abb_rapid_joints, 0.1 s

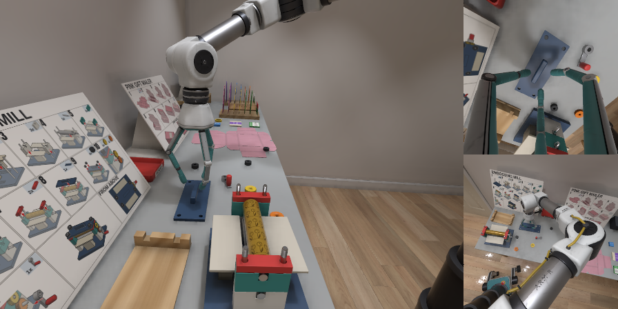R joints 80 63 -109 79 -90 62 37, 511 -413 62, 0 0 -100, -94 35 0, 50, tips 0 -32 199, 27 16 199, -27 16 199. Torso joints 460. Base. Camera 633 127 364, -34 -86 -38, -93 35 5
MoveAbsJ [80.4,62.9,-109.2,79.1,-89.6,61.7,37.4], vmax, fine, tool0;
g_MoveTo 50.0;
Set_thumb [0.0,-31.6,199.2];
Set_index [27.0,15.7,199.3];
Set_middle [-27.1,15.7,199.3];
Set_torso [459.9];
Set_base [0.0,0.0,0.0];

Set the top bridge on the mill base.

MoveAbsJ [78.5,62.1,-109.4,77.6,-89.4,59.7,36.9], vmax, fine, tool0;
Set_thumb [0.0,-31.4,199.2];
Set_index [26.5,15.4,199.4];
Set_middle [-26.7,15.4,199.4];
Set_base [-0.1,0.2,0.0];
